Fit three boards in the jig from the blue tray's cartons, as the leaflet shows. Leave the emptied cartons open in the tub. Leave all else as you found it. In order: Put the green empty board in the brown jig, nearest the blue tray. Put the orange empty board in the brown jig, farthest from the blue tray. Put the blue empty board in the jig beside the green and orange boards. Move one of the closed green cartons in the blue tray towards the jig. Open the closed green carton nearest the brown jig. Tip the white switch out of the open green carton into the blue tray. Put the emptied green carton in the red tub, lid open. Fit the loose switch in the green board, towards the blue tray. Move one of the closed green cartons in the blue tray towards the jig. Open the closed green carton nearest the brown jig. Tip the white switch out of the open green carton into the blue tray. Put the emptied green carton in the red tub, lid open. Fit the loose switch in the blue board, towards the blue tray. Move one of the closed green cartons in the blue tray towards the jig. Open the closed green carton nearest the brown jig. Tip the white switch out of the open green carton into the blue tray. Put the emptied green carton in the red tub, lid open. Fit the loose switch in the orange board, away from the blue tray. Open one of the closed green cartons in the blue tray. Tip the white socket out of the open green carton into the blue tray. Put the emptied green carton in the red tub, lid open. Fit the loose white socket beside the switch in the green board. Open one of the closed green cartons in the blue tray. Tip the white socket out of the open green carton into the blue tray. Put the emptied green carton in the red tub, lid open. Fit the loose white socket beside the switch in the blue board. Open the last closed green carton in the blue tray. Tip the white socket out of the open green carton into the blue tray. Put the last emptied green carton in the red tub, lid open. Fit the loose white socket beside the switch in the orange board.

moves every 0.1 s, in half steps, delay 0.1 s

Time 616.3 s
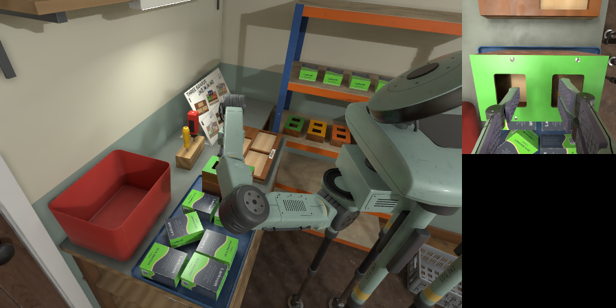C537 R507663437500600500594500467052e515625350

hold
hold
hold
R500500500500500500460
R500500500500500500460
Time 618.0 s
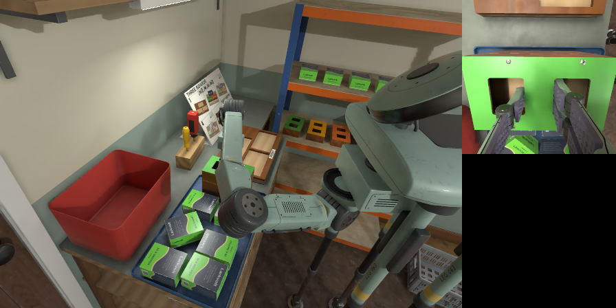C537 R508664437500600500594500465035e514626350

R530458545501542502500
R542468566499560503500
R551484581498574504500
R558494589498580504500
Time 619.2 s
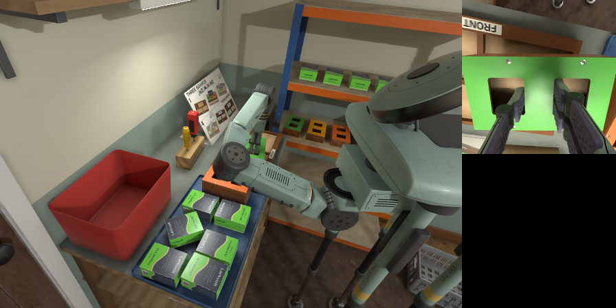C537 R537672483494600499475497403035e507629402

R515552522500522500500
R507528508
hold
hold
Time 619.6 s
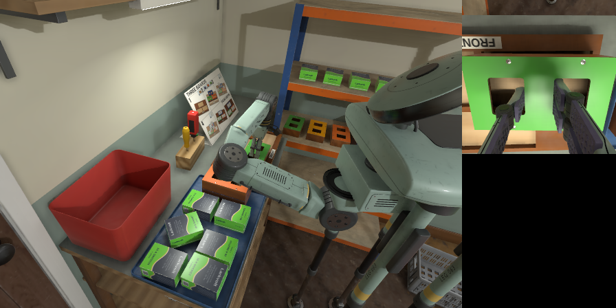C537 R539679486494600499466497406035e507632405

hold
R500500500
R500504500502498499500
R499508498
R499510498
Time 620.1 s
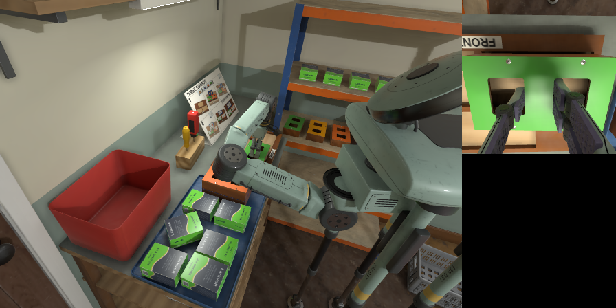C537 R539680486495600500467498406035e506633404

R503508501
R506504503
R506502503501500497500
R503504501501500495500
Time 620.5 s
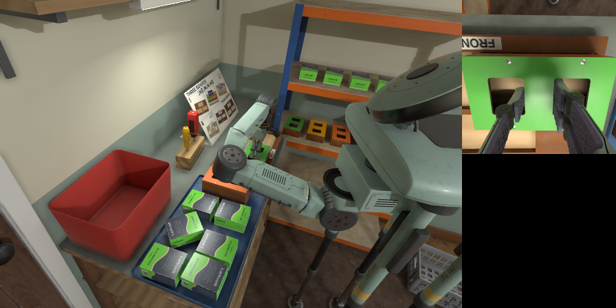C537 R540682486495600500467498406035e506634405

R497508499501500495500
R497510499501500495500
R496510500501500495500
R496508500
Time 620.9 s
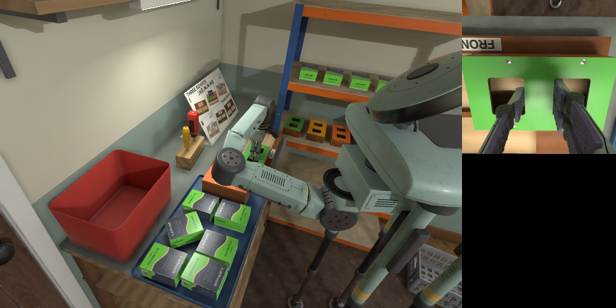C537 R539684486499600501467501406035e505637403

R497508499501500497500
hold
hold
R500500500
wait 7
R500498500500500500517
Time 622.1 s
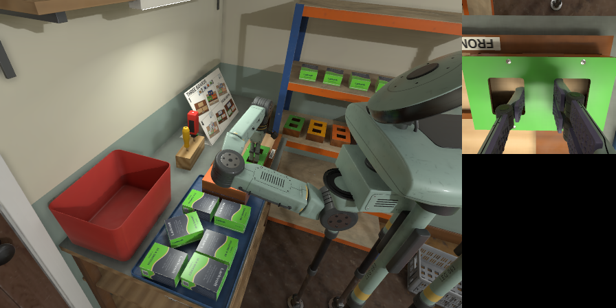C537 R539684486500600501466501406035e505637403

R500500500
hold
hold
hold
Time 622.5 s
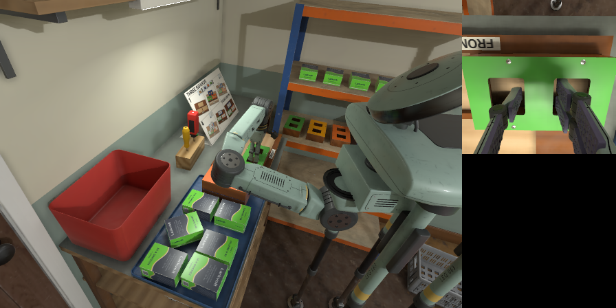C537 R539684486500600501466501406052e505637403

hold
hold
R499474498
R499434498
R493408488500490500500
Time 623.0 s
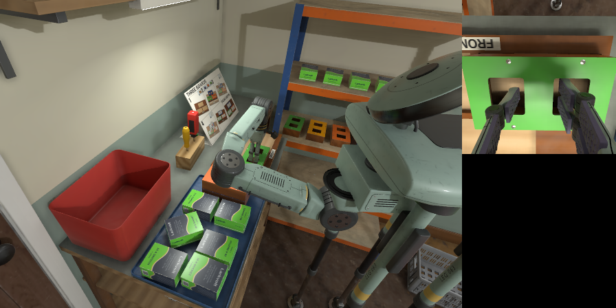C537 R538681486500600501467501406052e506634403

R485408474500476500500
R469430453499456498500
R454446432499436498500
R443462413497420499500
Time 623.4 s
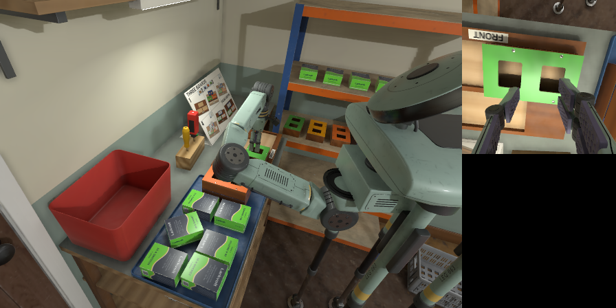C537 R534664479501600501488501401052e507626393

R440470403498414501500
R436474401498408501500
R437476402499410498500
R437478402499410498500
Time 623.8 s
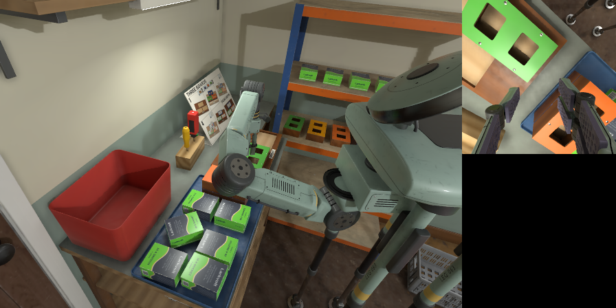C537 R522658459500600501549501413052e511620369

R439484406497412499500
R445498416497422499500
R457522433498438501500
R473546458498462501500
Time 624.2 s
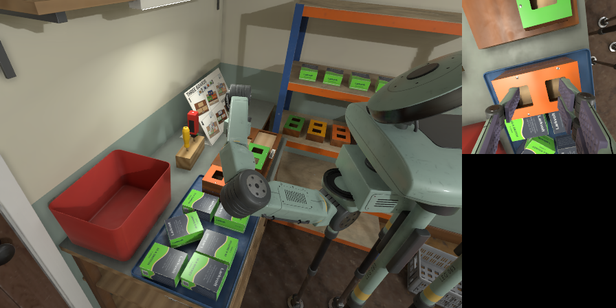C537 R510656441500600501589500454052e518617352

R485564478498480501500
R494556494
R499530498500498500500
hold
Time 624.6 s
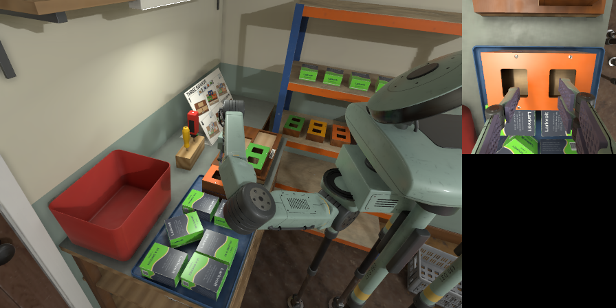C537 R507667437500600500594500467052e518621348

hold
R501502502
R501520502
R499540503499502498500
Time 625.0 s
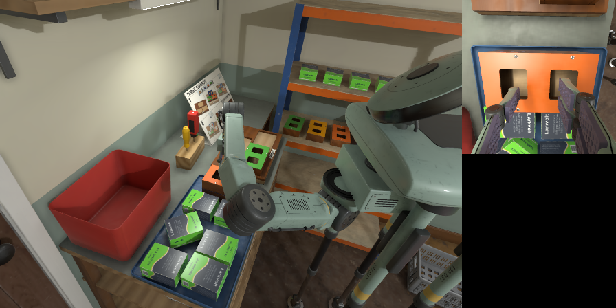C537 R508667437500600500594500467052e517621348

R499548503
R499542503
R502526499
hold
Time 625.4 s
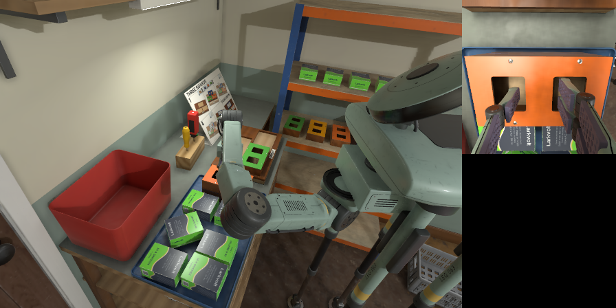C537 R508676437501600500594499466052e516625348

hold
hold
R500500500500500500460
R500500500500500500460
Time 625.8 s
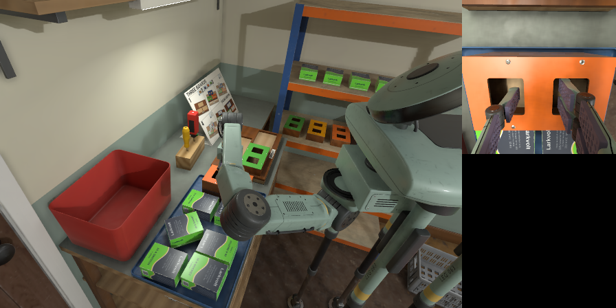C537 R508677437501600500594499466052e516625347

R500500500500500500460
R500500500500500500460
R500500500500500500460
hold
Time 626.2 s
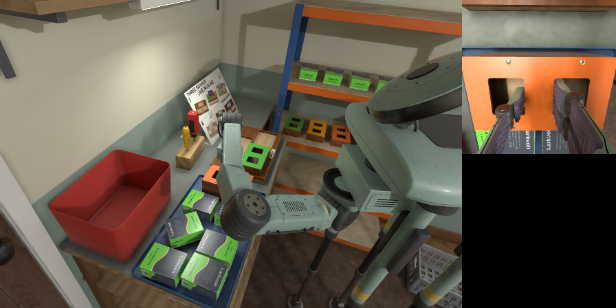C537 R508677437501600500594499466035e516625347

hold
hold
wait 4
R500482504500502500500
R505448513501506502500
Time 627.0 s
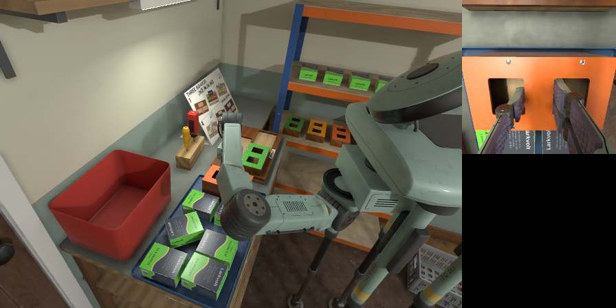C537 R508676437501600500594499466035e516625348

R516428532499516503500
R531432558498528501500
R543454584498538501500
R550474600499546503500
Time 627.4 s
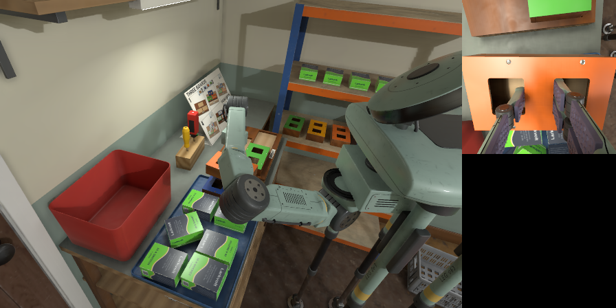C537 R513663448500600499587500450035e514618360

R556486611501554502500
R558492614501556502500
R560496618501556502500
R562498617501554502500
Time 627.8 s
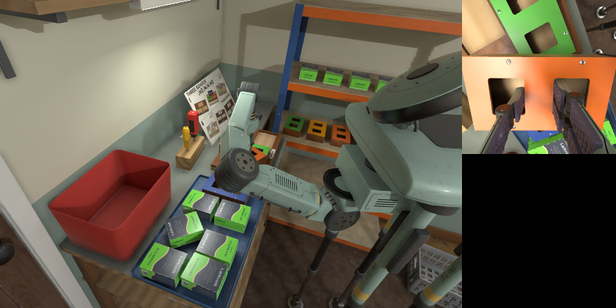C537 R524661471498600499561500421035e510617384

R562500617499556503500
R560500618499556503500
R558500614500554500500
R558498614500554500500
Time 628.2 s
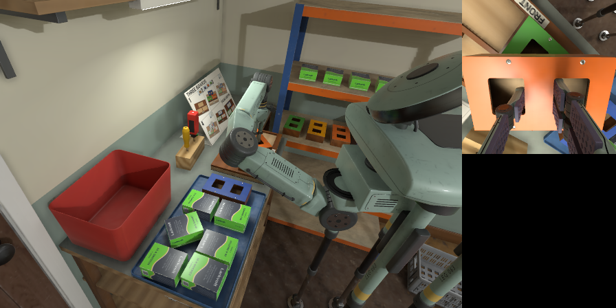C537 R537661495497600498526499403035e514619411

R559500616501556502500
R558502617499556503500
R555506612499552503500
R550514600501548502500
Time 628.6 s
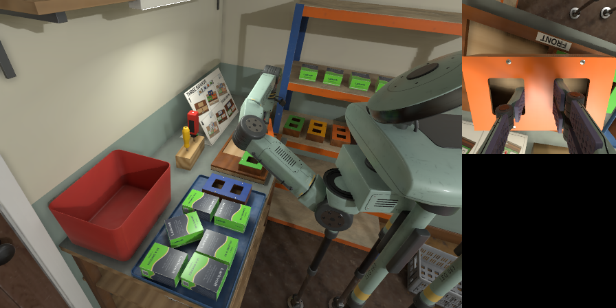C537 R549661519496600498487497401035e526622436

R541532580501540502500
R527554556501526502500
R511570531501514502500
R502578512
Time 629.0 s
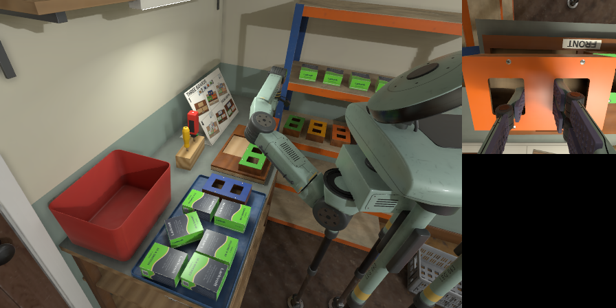C537 R555671531494600498467497406035e533628447

R499560503
R497528499
hold
R499498498
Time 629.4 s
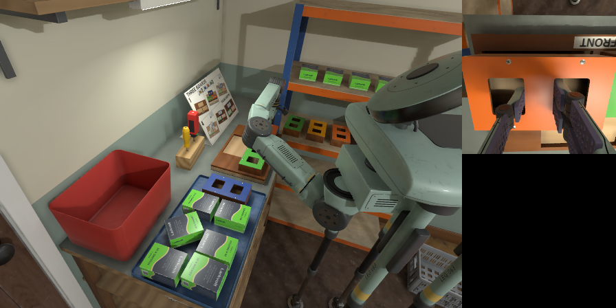C537 R555679532494600499466497406035e531631447

hold
R502502499
R502504499499500498500
R502508499
R500510500
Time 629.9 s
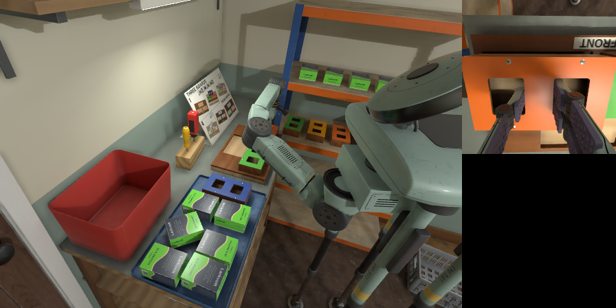C537 R555680532495600499466497406035e531632447

R503508501500498500500
R505504501
R508502502
R503504501501500497500
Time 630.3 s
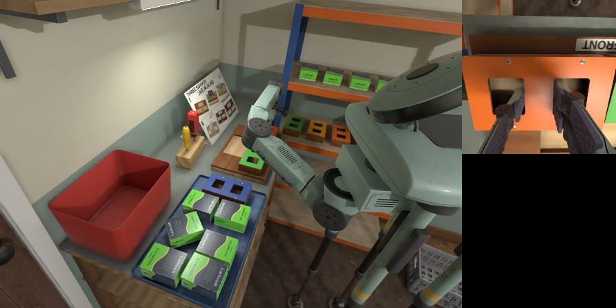C537 R556681532495600498467497406035e531632448

R500506500500500493500
R497510499502500492500
R497510499500500493500
R497510499
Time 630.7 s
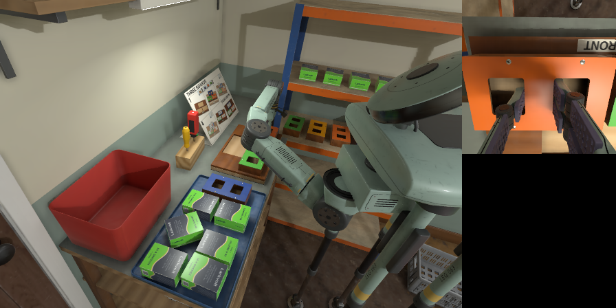C537 R556683532499600499466499406035e529634447

R497508499501500497500
hold
hold
hold
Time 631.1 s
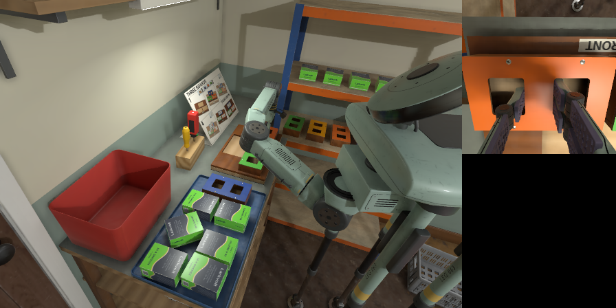C537 R555684532500600499466500406035e529635446

R500504500500500500517
hold
hold
hold
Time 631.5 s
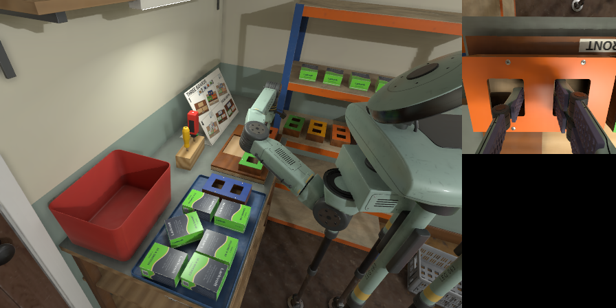C537 R555685532500600499466499406050e529635446

hold
hold
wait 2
R499478498
R499436498
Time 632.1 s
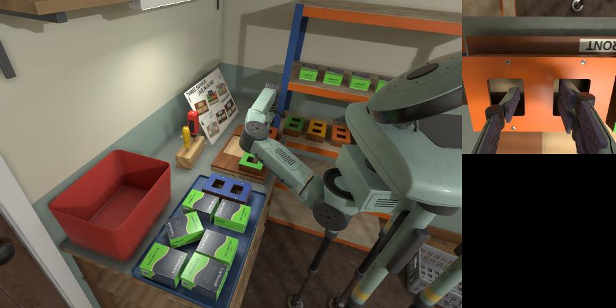C537 R555683532500600499466499406052e529635446

R495412491500494500500
R489416476500488500500
R473440449500476500500
R460464422500464500500
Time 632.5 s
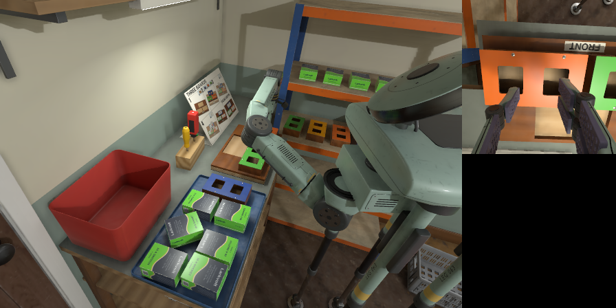C537 R553667526500600500475500403052e528626442

R447484399500452500500
R442494386499446498500
R439500381497444499500
R437500377497440499500
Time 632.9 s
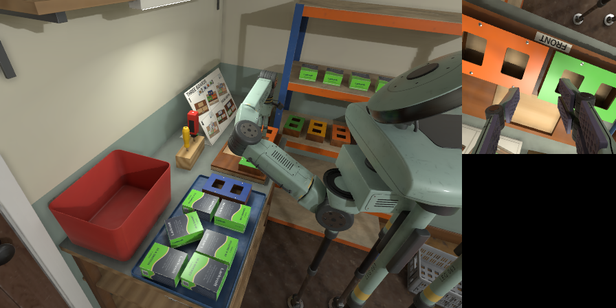C537 R542665504500600500510500401052e515623420

R437500377497440499500
R438502379499442498500
R437502377497442499500
R437500377497442499500
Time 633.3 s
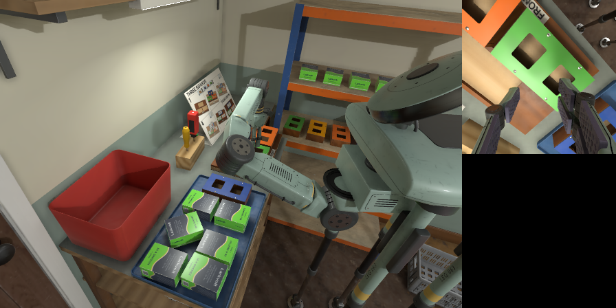C537 R529665480500600501550500413052e509620393

R438500379497442499500
R438502379499442498500
R439502381499442498500
R442504386497446499500
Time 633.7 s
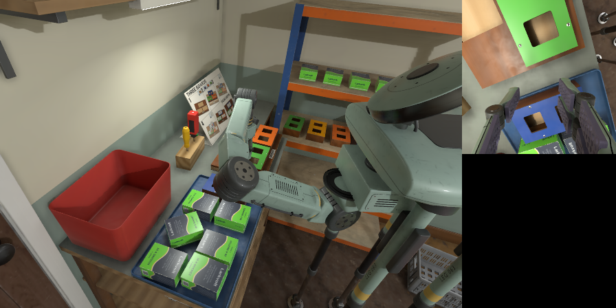C537 R517665455500600501580500440052e511620365

R449516398497452499500
R460536422498462501500
R472556447498474501500
R487568473
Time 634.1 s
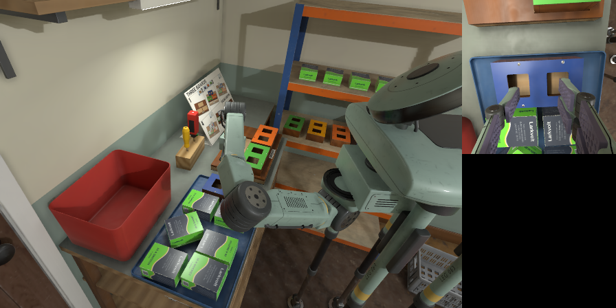C537 R508671438500600500594500465052e516623349

R495558491500496500500
R499530498
hold
hold
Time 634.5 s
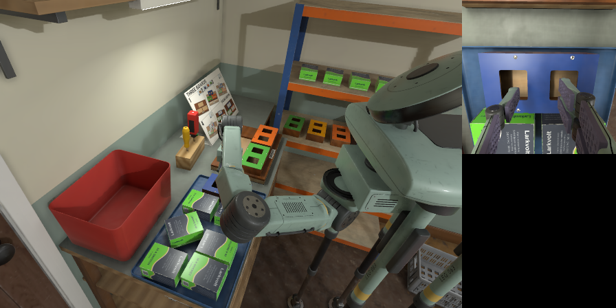C537 R508679437500600500594500467052e516626347

R501500502
R501512502
R501532502498500501500
R498544501
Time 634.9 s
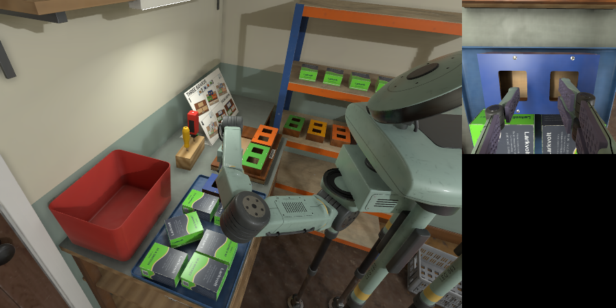C537 R508682437500600500594500467052e515627347

R498546501
R500534500
R502518499
hold
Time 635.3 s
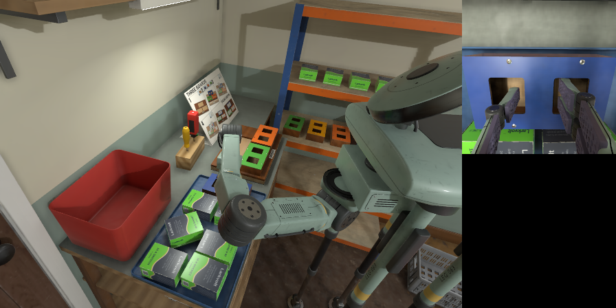C537 R508689437500600500594500466052e514630347

hold
hold
R500500500500500500460
R500500500500500500460
R500500500500500500460
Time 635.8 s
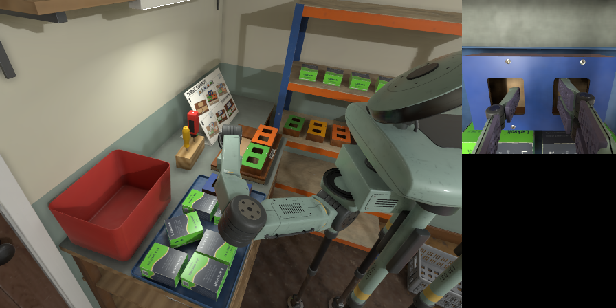C537 R508689437500600500594500467046e514630347

R500500500500500500460
R500500500500500500462
hold
hold
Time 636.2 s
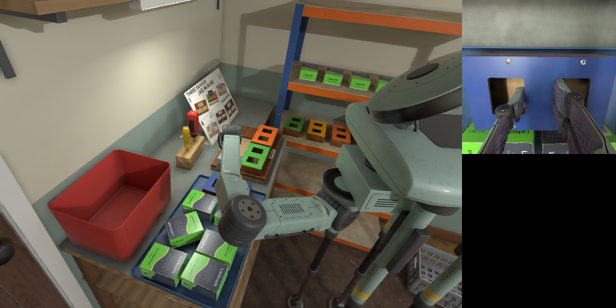C537 R508689437500600500594500467035e514630347

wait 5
R500478500
R500438500
R500406504500502500500
R502400512500506500500
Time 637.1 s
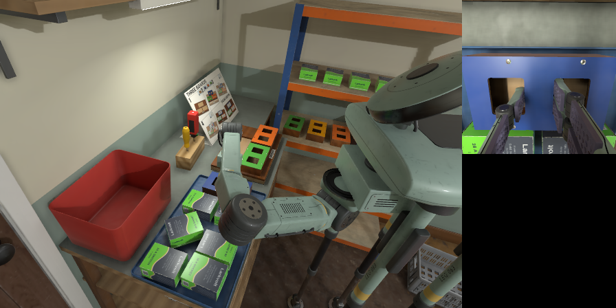C537 R508681437500600500594500467035e516625347

R504414532500516500500
R508430558498532501500
R513452587498548501500
R518470612499560503500
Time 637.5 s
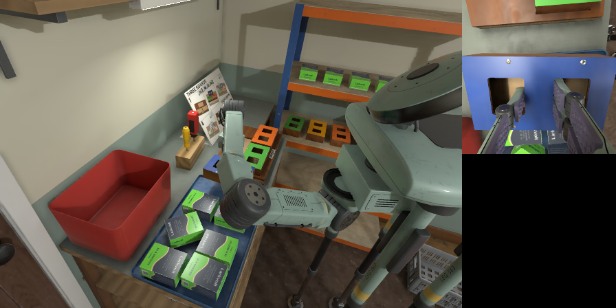C537 R509664445500600499588500452035e513619360

R519484623499566503500
R521490626499570503500
R522494628499570503500
R521498629501570502500
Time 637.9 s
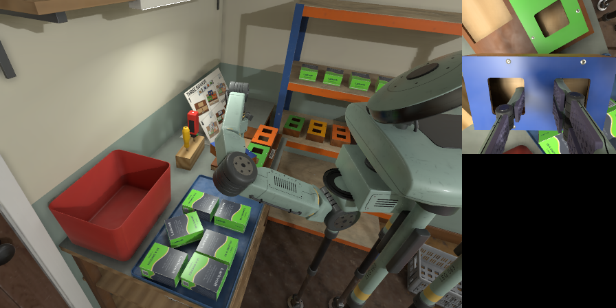C537 R513661470498600498556499417035e509620387

R520500631499572503500
R521500629499572503500
R521504626499570503500
R519514618499566503500
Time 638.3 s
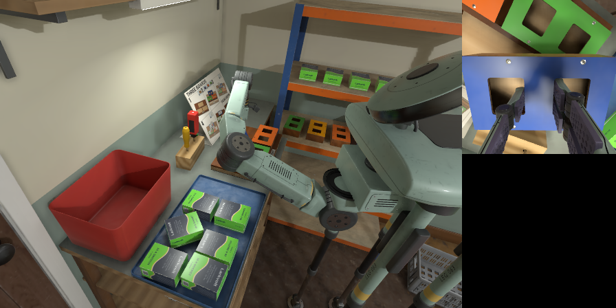C537 R517661497497600497508498400035e513623414

R515532607499558503500
R512556581502544503500
R505572550502528503500
R501578525501514502500
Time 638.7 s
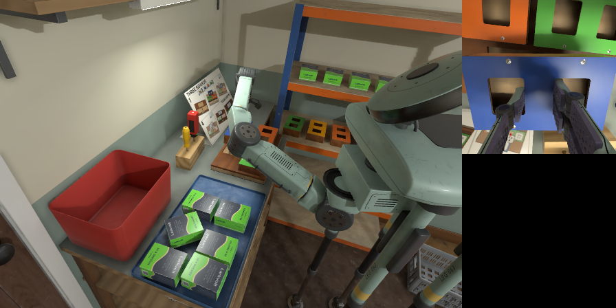C537 R520669516495600498471497404035e518629430

R499562510
R499532503
hold
hold
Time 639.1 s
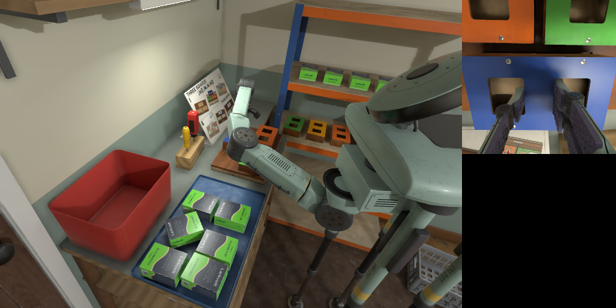C537 R520679519494600498467497406035e517633431

hold
R499502498502502499500
R498506497
R498510497503502501500
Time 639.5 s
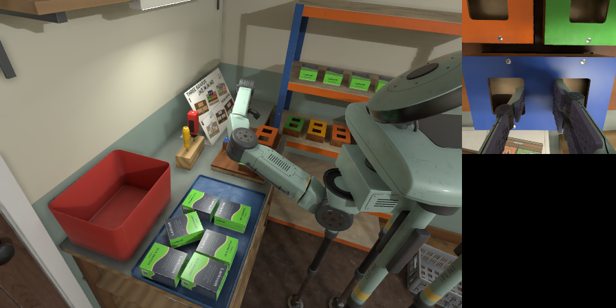C537 R520680518495600499467498406035e516634430

R499510498
R503508501
R506504503
R506502503499500498500
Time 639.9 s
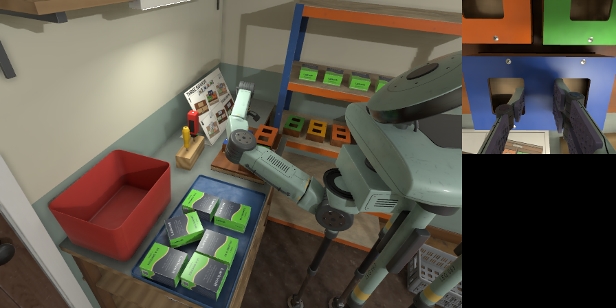C537 R520682518494600500466498406035e516635429

R501504502500500496500
R497506499500502493500
R497510499501502495500
R497510499501500495500
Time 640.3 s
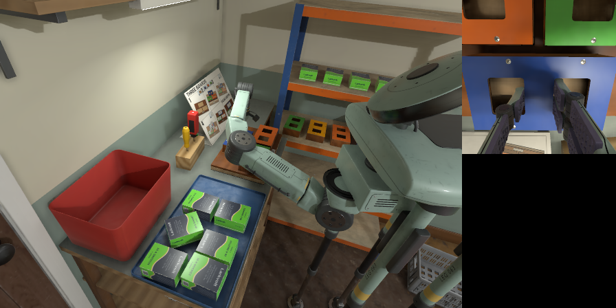C537 R520683518498600500466500406035e515636429

R497510499
R496508498501500497500
hold
hold
hold
